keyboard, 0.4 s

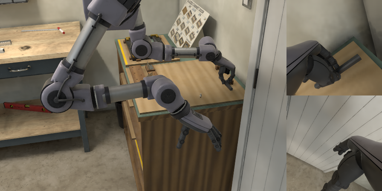R 148 670 819, -1 100 -10, 100 2 5, 96, tips 15 -12 123, 26 105 124, 5 106 125, -16 106 122, -40 102 103. L 382 777 1433, 0 100 0, -98 0 -18, 7, tips 15 -36 124, 21 -57 125, 5 -57 125, -12 -42 56, -28 -40 51. Base. Camera 843, -2 51 86, 100 4 0

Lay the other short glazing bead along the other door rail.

L> x7 B -5 27 0.0
